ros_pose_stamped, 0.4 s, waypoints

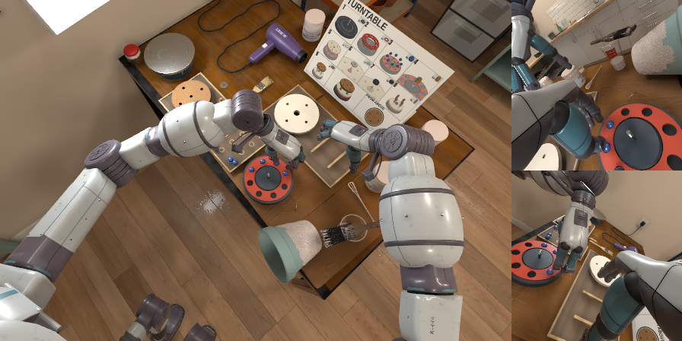R 899 -215 904, 1 0 -100, 38 92 0, 119, tips 21 -14 151, 30 130 153, 6 130 154. L 818 -77 830, 1 -3 -100, -22 97 -3, 25, tips 21 -35 153, 34 -81 154, 9 -81 154. Base. Camera 481 -184 1695, 29 18 -94, 51 -86 -1
right_pose: {position: {x: 0.8992, y: -0.2147, z: 0.9036}, orientation: {x: 0.194, y: 0.981, z: 0.000, w: 0.003}}
right_gripper: {position: 0.1190}
right_thumb: {thumb_x: 0.0211, thumb_y: -0.0140, thumb_z: 0.1513}
right_index: {index_x: 0.0299, index_y: 0.1300, index_z: 0.1533}
right_middle: {middle_x: 0.0061, middle_y: 0.1304, middle_z: 0.1541}
left_pose: {position: {x: 0.8185, y: -0.0768, z: 0.8300}, orientation: {x: -0.111, y: 0.994, z: -0.014, w: 0.001}}
left_gripper: {position: 0.0254}
left_thumb: {thumb_x: 0.0212, thumb_y: -0.0353, thumb_z: 0.1530}
left_index: {index_x: 0.0339, index_y: -0.0811, index_z: 0.1544}
left_middle: {middle_x: 0.0093, middle_y: -0.0811, middle_z: 0.1541}
base: {forward: 0.0000, left: 0.0000, turn_left: 0.000}

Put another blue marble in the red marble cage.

right_pose: {position: {x: 0.8994, y: -0.2148, z: 0.9035}, orientation: {x: 0.194, y: 0.981, z: 0.000, w: 0.003}}
right_thumb: {thumb_x: 0.0219, thumb_y: -0.0140, thumb_z: 0.1515}
right_index: {index_x: 0.0299, index_y: 0.1302, index_z: 0.1538}
right_middle: {middle_x: 0.0060, middle_y: 0.1302, middle_z: 0.1541}
left_pose: {position: {x: 0.8564, y: -0.0262, z: 0.8316}, orientation: {x: -0.034, y: 0.999, z: -0.037, w: -0.004}}
left_gripper: {position: 0.0190}
left_thumb: {thumb_x: 0.0214, thumb_y: -0.0374, thumb_z: 0.1530}
left_index: {index_x: 0.0328, index_y: -0.0806, index_z: 0.1544}
left_middle: {middle_x: 0.0083, middle_y: -0.0807, middle_z: 0.1540}
base: {forward: 0.0000, left: 0.0001, turn_left: 0.000}
